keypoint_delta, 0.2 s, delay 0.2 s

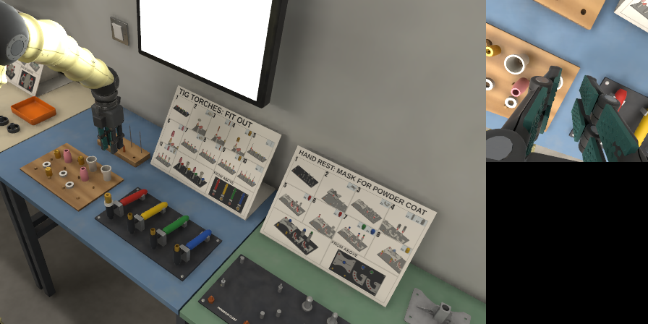R -338 875 1075, 1 100 0, 90 -1 -44, 25. Base. Camera 1026, 6 64 76, 100 -10 0

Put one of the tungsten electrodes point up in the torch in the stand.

R497504546501500511501500493 B500500500
